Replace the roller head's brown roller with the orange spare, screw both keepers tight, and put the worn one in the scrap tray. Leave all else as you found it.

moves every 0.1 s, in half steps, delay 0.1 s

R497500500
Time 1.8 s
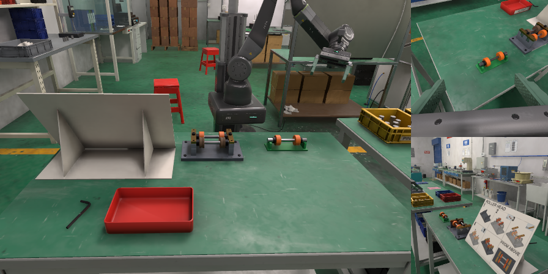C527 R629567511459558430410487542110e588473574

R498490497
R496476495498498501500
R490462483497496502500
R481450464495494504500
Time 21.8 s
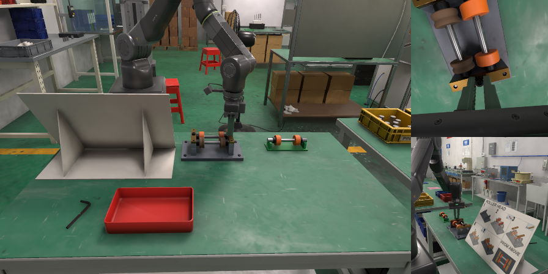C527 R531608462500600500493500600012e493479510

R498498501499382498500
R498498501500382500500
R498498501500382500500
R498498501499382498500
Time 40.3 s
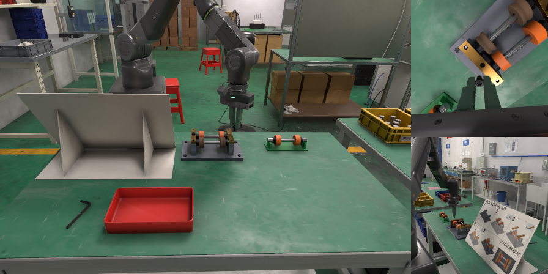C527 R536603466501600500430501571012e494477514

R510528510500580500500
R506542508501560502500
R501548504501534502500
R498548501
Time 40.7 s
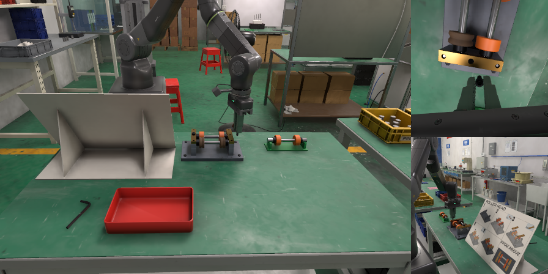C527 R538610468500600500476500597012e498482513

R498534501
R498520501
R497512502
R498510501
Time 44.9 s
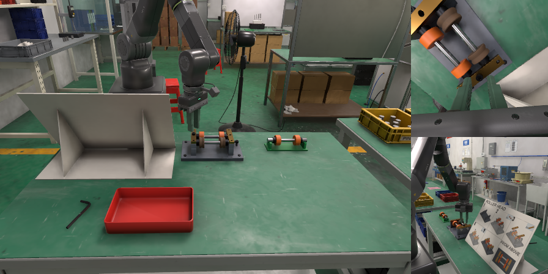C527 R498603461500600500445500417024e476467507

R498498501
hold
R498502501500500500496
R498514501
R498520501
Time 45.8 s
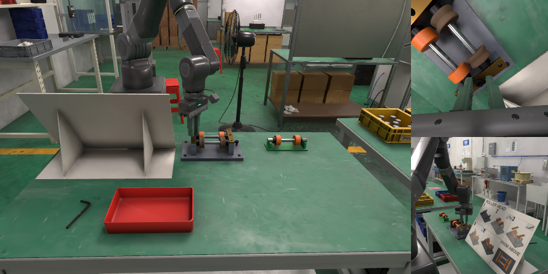C527 R498608461500600500445500417020e478470505

R498498501500498500480
R498498501
hold
hold
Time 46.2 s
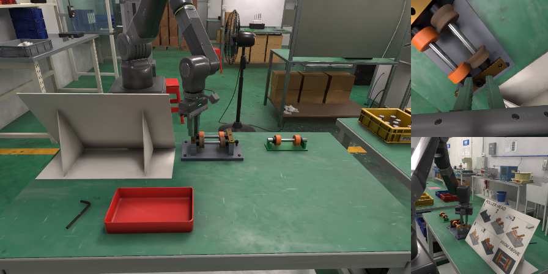C527 R498608461500600500446500416020e478470505

hold
hold
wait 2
R498498501499452498500
R498498501499402498500
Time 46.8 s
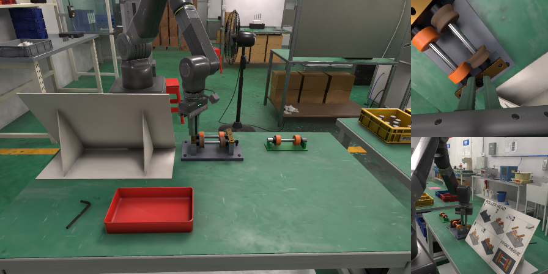C527 R498608461500600500458500409012e478470505

R498498501498384501500
R498498501498382501500
R498498501500382500500
R498498501500382500500
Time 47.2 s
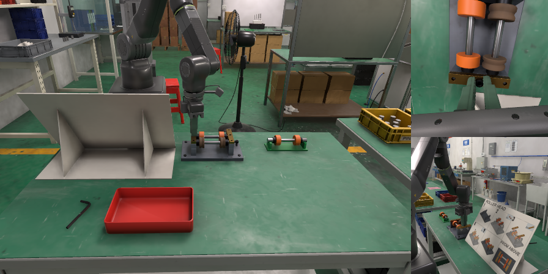C527 R498608461500600500544500410012e478470505

R497498500500382500500
R497498500500382500500
R497498500500382500500
R497498500500382500500
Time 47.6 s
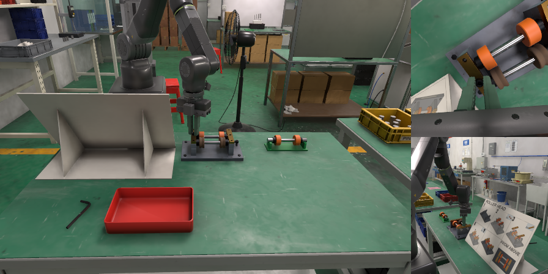C527 R498608461500600500598500479012e478470505

R497498500500382500500
R498498501500382500500
R498498501499382498500
R498498501499382498500
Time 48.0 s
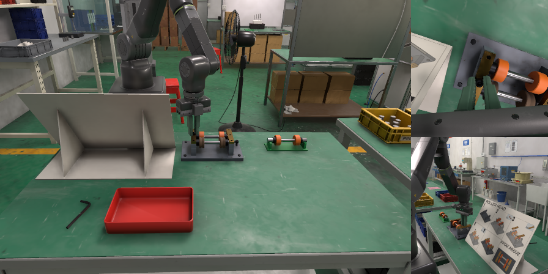C527 R498608461500600500577500564012e478470505

R498498501500382500500
R498498501498382501500
R498498501500384500500
R498498501500384500500
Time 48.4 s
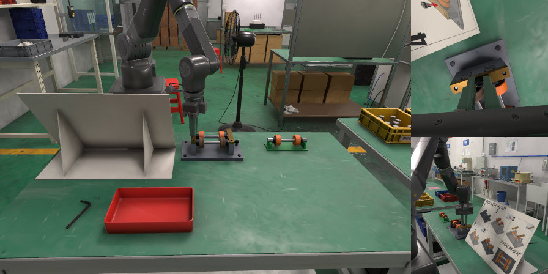C527 R498608461500600500499500600012e478470505

R498498501499382498500
R498498501499382498500
R498498501500382500500
R498498501500382500500
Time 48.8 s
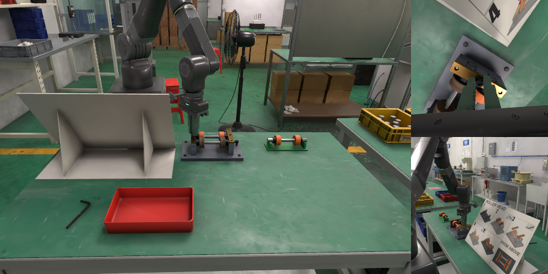C527 R498608461500600500421500562012e478470505

R498498501499382498500
R498498501499382498514
R498498501500382500508
R498498501500398500500
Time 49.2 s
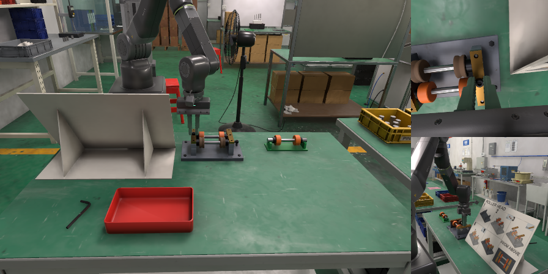C527 R498608461500600500403500477019e478470505

R498498501499482498500
R497498502499572498500
R497498502500610500500
R498498501500618500500
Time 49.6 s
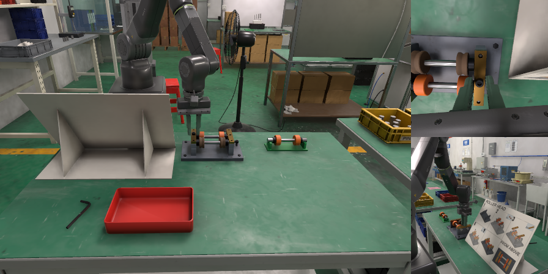C527 R498608461500600500400500505020e478470505

R498498501500618500500
R497498502500618500500
R497498502500618500500
R500498503500618500500
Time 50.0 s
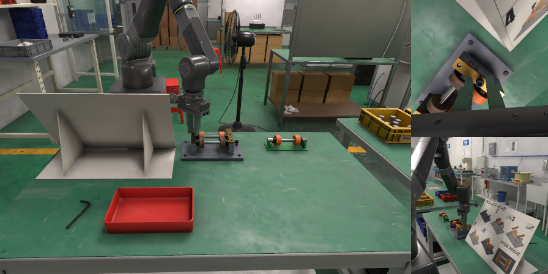C527 R498608461500600500442500581020e478470505

R500498503500618500500
R498498501500618500500
R497498502500618500500
R497498502500618500500
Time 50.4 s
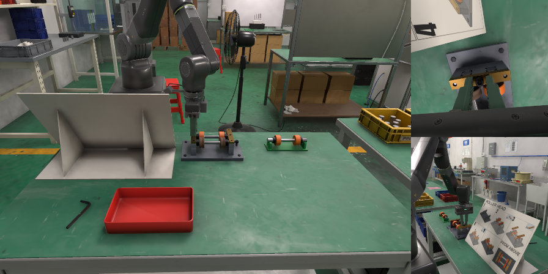C527 R498608461500600500528500596020e478470505

R498498501499618498500
R498500501499618498500
R498500501502616499500
R498498501502616499500
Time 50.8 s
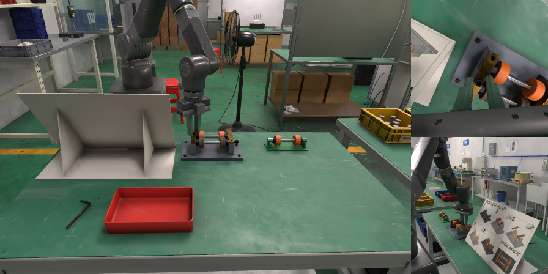C527 R498608461500600500592500539020e478470505

R498498501500618500500
R497498502500618500500
R497498502500618500500
R498498501500618500500
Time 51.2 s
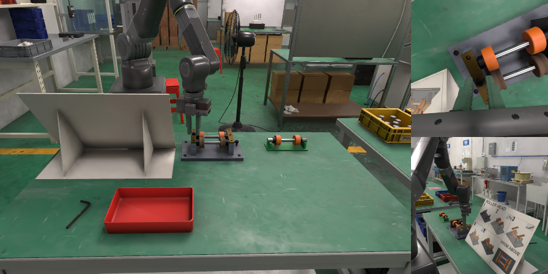C527 R498608461500600500588500452020e478470505

R498498501499618498500
R498498501499618498500
R497498502500618500500
R497498502500618500480
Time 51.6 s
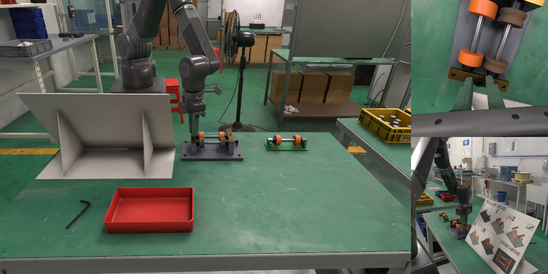C527 R498608461500600500517500401020e478470505

R498498501500618500500
R498498501500602500500
R498498501500518500500
R498498501499428498500
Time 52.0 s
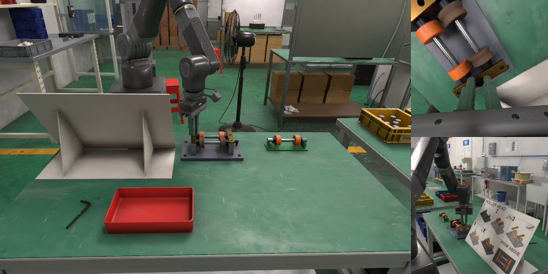C527 R498608461500600500461500408012e478470505

R498498501499390498500
R498498501500382500500
R498498501500382500500
R498498501500382500500
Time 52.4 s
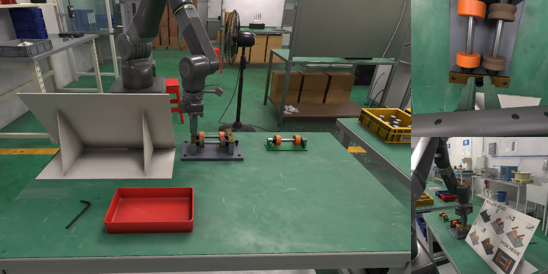C527 R498608461500600500545500410012e478470505

R498498501500382500500
R498498501500382500500
R498498501500382500500
R498498501499382498500
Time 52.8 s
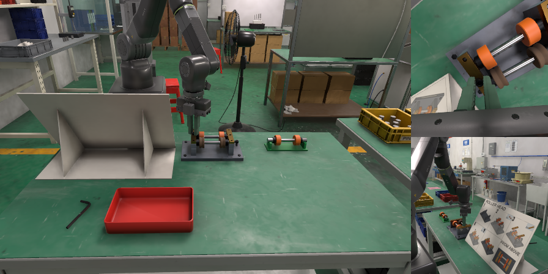C527 R498608461500600500598500479012e478470505

R498498501499382498500
R498498501500382500500
R498498501498382501500
R498498501498382501500
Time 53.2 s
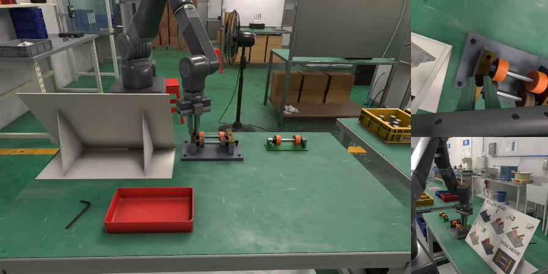C527 R498608461500600500577500564012e478470505

R498498501500382500500
R498498501500382500500
R498498501500384500500
R498498501499384498500
